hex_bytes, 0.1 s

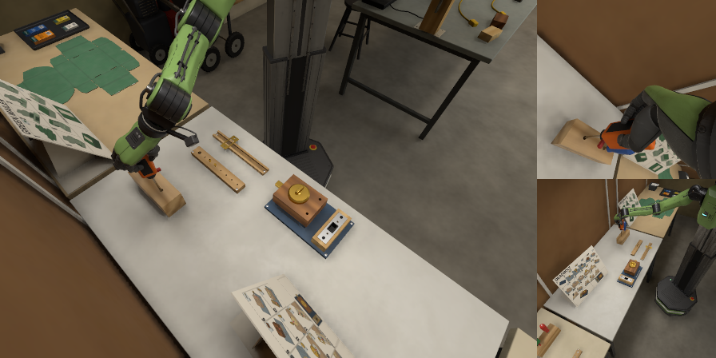R -314 560 412, -24 92 32, -78 2 -63, 27, tips 14 26 123, 21 60 124, 3 76 125, -13 74 121. Base. Camera 806, 0 84 54, 100 -1 0

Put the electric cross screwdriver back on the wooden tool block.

7F57FD813800800800E08800800800800800800800800800800800800800800800
